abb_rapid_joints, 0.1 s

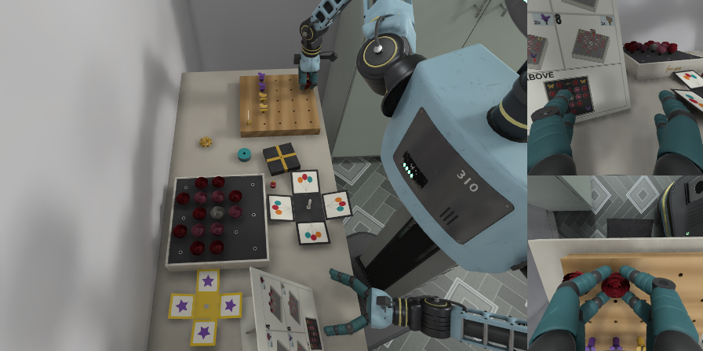R joints 52 126 -124 92 -49 29 44, -3 -633 821, 0 0 -100, 34 94 0, 9, tips 19 -12 130, 19 13 131, -19 15 130, -19 -13 130. L joints -46 30 -30 116 -146 -15 -125, 274 63 816, 80 -54 -26, -56 -83 0, 112, tips 19 66 131, 19 -66 131, -19 -66 131, -19 66 131. Torso joints 735. Base. Camera 483 142 1642, -20 -49 -85, -92 39 -1
T_ROB_R: MoveAbsJ [51.8,125.7,-124.3,92.5,-48.6,29.1,44.2], vmax, fine, tool0;
T_ROB_R: g_MoveTo 9.3;
T_ROB_R: Set_thumb [18.8,-12.1,130.3];
T_ROB_R: Set_index [18.6,13.4,130.7];
T_ROB_R: Set_middle [-18.6,14.5,130.2];
T_ROB_R: Set_ring [-18.6,-13.1,130.1];
T_ROB_L: MoveAbsJ [-45.8,30.5,-30.3,116.0,-145.6,-14.7,-124.6], vmax, fine, tool0;
T_ROB_L: g_MoveTo 111.7;
T_ROB_L: Set_thumb [18.6,66.1,131.1];
T_ROB_L: Set_index [18.6,-66.1,131.0];
T_ROB_L: Set_middle [-18.6,-66.1,131.1];
T_ROB_L: Set_ring [-18.6,66.1,131.0];
Set_torso [735.1];
Set_base [0.0,0.0,0.0];

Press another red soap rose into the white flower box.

T_ROB_R: MoveAbsJ [50.9,128.9,-121.3,94.7,-51.2,31.4,45.9], vmax, fine, tool0;
T_ROB_R: g_MoveTo 0.0;
T_ROB_R: Set_thumb [18.6,-5.0,127.4];
T_ROB_R: Set_index [18.6,1.0,125.6];
T_ROB_R: Set_middle [-18.6,3.9,125.8];
T_ROB_R: Set_ring [-18.6,-1.9,125.4];
T_ROB_L: MoveAbsJ [-45.6,30.6,-30.5,115.6,-145.6,-15.0,-124.5], vmax, fine, tool0;
T_ROB_L: Set_thumb [18.6,66.1,131.0];
T_ROB_L: Set_index [18.6,-66.2,131.0];
T_ROB_L: Set_middle [-18.6,-66.2,131.0];
Set_torso [736.4];
Set_base [0.1,0.0,0.0];
